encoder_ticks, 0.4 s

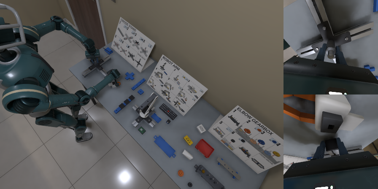R joints 42 -10 -30 46 -132 85 91, 484 77 23, -23 52 -82, -91 -42 0, 38. L joints 59 52 -79 107 -112 83 136, 414 228 85, 0 1 -100, 99 -16 0, 29. Torso joints 468. Base. Camera 438 -701 1158, 20 41 -89, 93 -35 5
2528,1938,1703,2569,545,3020,3087,38,2715,2636,1154,3269,768,2994,3595,29,468,0,0,2048

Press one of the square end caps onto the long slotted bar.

2520,1916,1712,2569,528,3018,3093,28,2719,2630,1154,3267,772,3000,3596,16,467,0,0,2048
